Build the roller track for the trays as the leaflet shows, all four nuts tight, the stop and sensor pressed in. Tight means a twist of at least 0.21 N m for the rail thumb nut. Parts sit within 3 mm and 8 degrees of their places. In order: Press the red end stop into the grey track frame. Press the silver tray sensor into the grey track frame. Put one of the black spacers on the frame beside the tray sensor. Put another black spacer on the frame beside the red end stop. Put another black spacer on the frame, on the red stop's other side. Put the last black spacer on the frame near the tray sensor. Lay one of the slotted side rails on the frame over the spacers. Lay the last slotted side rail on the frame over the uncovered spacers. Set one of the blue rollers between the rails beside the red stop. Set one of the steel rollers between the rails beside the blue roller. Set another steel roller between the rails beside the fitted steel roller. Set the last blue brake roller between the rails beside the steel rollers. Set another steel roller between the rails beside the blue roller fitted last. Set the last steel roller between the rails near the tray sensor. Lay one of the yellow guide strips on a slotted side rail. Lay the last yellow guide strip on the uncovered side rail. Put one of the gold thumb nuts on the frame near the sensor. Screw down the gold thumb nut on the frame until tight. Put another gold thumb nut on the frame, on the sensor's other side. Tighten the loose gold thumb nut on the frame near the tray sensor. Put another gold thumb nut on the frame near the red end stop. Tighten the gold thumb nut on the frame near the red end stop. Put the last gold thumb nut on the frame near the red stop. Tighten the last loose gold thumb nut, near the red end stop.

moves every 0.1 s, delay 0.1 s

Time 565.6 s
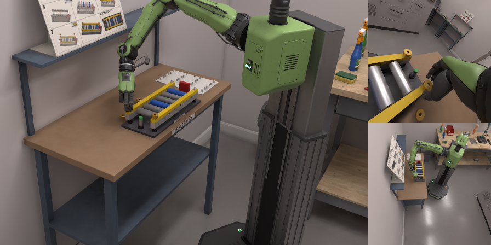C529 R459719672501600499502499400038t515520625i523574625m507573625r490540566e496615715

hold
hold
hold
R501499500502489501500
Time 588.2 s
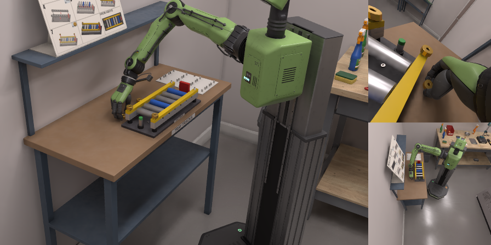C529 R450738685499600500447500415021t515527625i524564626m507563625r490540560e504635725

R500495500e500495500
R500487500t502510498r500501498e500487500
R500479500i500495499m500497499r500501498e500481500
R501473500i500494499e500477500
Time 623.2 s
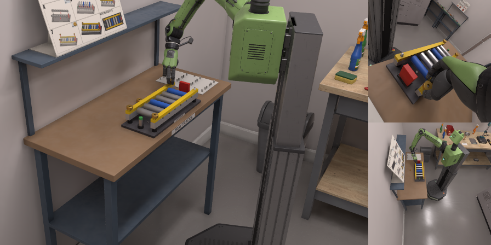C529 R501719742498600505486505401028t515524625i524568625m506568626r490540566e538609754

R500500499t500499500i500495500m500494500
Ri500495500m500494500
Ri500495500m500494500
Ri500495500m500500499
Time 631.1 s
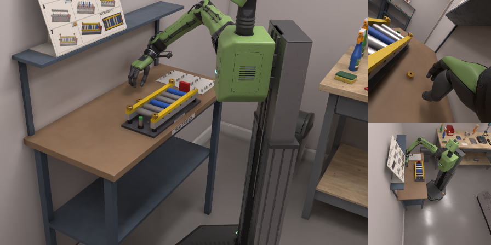C529 R461727743482596479438473427040t515519625i524574625m506574625r490540566e536642758

hold
R499500499
hold
hold
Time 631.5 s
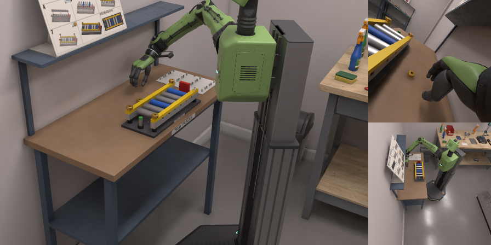C529 R462727744482596479438472427040t515519625i524574625m506574625r490540566e537642758

hold
R500500490502498497500
R498500480504495494500
R498500472506493491500
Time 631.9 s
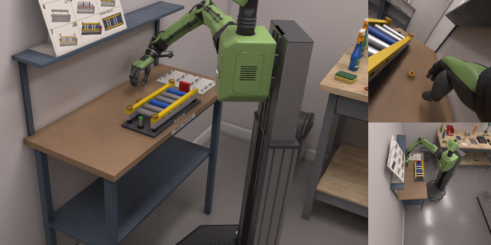C529 R462727741485597480439475425040t515519625i524574625m506574625r490540566e533639757

R499500470506493490500
R501502476506494491500
R503504485505495493500
R504507492504498496500
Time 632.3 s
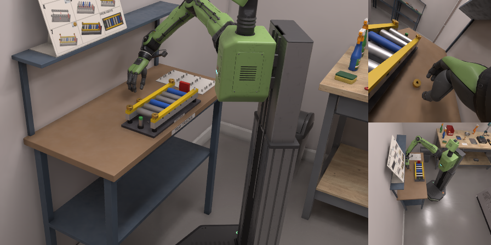C529 R462728731500599488444490418040t515519625i524574625m506574625r490540566e522631752

R503508495503500498500
R502507497503501500500
R500505499502502500500
hold
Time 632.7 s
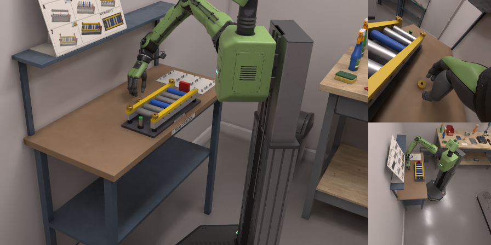C529 R463731729503600492444495418040t515519625i524574625m506574625r490540566e520630752

hold
hold
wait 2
R503504494500501500500
R505507488501503500500
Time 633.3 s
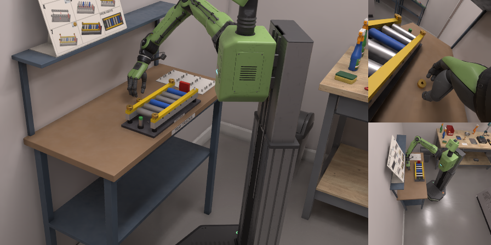C529 R463731729503600493443496418040t515519625i524574625m506574625r490540566e521631752

R504509489502504501500
R503510494503505502500
R502510497504506502500
R501508498504505502500
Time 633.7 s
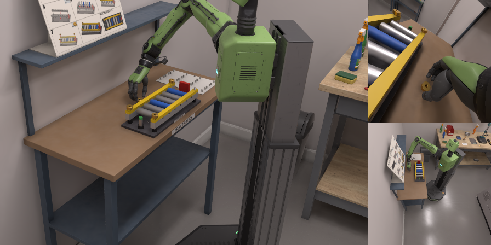C529 R465735725501600496437498422040t515519625i524574625m506574625r490540566e522632752

R500506499503504502500
R500504499502503501500
hold
R500501500
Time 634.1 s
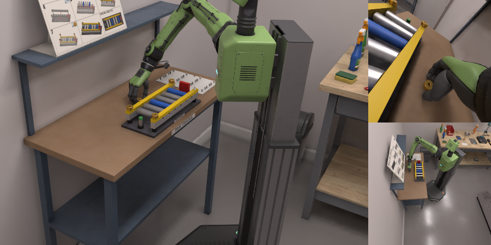C529 R465738725500600500433500426040t515519625i524574625m506574625r490540566e522632753

hold
Rt500506500i500496500m500495500
hold
Rt500506500i500496500m500495500
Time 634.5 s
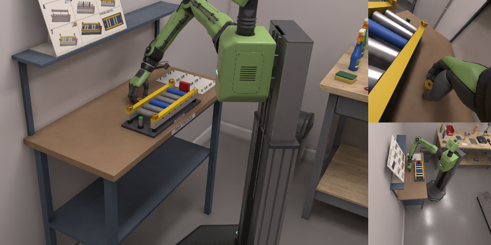C529 R465738725500600500433500426035t515522625i524572625m506572625r490540566e522633753

Rt500505500i500496501m500495500
Rt500505500m500495500
Rt500505500i500495500m500495500
Rt500501500i500493500m500495500
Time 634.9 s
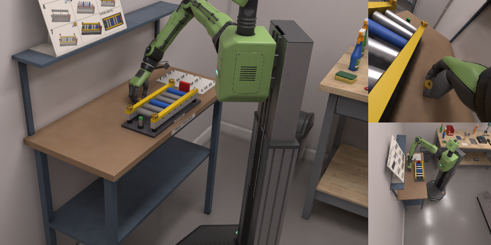C529 R465738725500600500433500426024t515527625i524568626m506566626r490540566e522632753

Ri500493499m500500499
Rt500504499i500498499m500498499
Rt501510498i499499499m500497499r500500499
Rt501512497i499498499m500496499r500500497
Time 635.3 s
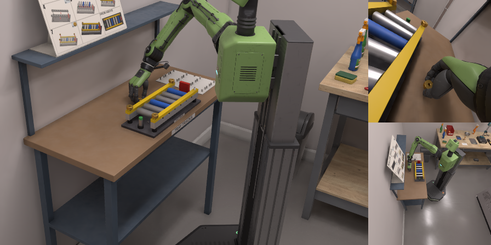C529 R465738725500600500433500426022t515527625i524564626m506565625r490540566e522633753

Rt501510498
Ri500496499r500500497
Rm500495498r500500497
hold
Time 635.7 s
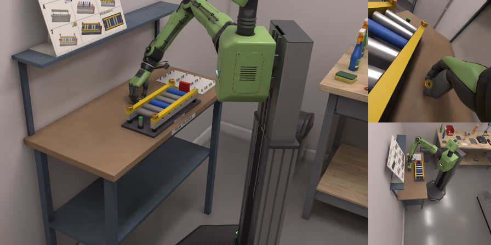C529 R465738725500600500433500426021t515528625i524565626m506565626r490540562e522633753

Rr500500497
Rt500509498
R500497500t500510498i499495499r500501498e500497500
R500491500r500501498e500490500
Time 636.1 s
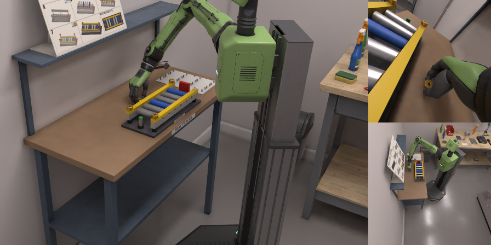C529 R465738725500600500433500426021t515528625i524565625m506564625r490540559e522632753

R500483500t500510497e500483500
R501476499r500501498e500479500
R501472499t501511497e500477500
R501473500501501500500r500501499e500477500
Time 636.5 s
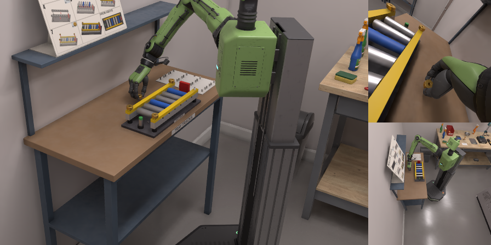C529 R464730725500600499433499425020t515529624i524564626m506565625r490542557e522624753

R501475501r500502499e500477500
R502481500m500494498e500479500
R502489500i499495498e500487500
hold
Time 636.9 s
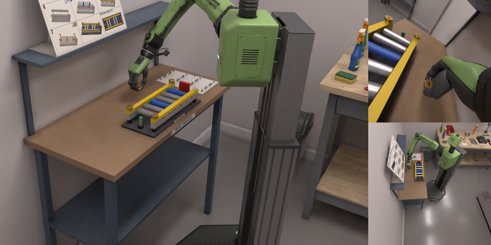C529 R465721725500600500433500426020t515529625i524564626m506564625r490544555e522615753

hold
hold
hold
R493491489499504502500
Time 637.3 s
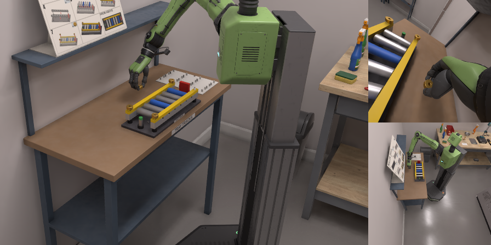C529 R465721725500600500433500426020t515529625i524564625m506564625r490544555e522615753

R486481479497508504500
R482473471495511505500
R481469469494512505500
R485472473495510505500
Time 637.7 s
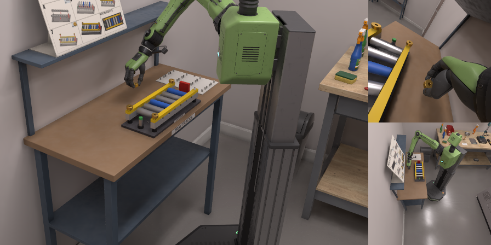C529 R458713716494600496424493435020t516529625i524564625m506564625r490544555e523612752

R490478480496508504500
R495487489497505503500
hold
hold
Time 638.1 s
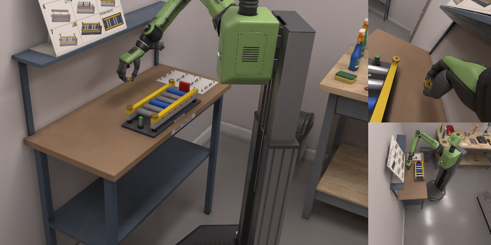C529 R454705709488599492418486444020t516529625i524564625m506564625r490544555e524610753

R500500500
B500500499
B500500491
B500500475
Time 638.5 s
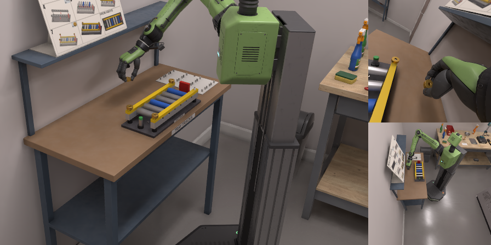C529 R454705709488599492418486444020t516529625i524564625m506564625r490544555e525610753

B500500458
R501500501 B500500444
R501500501 B500500435
R501500501 B500500432
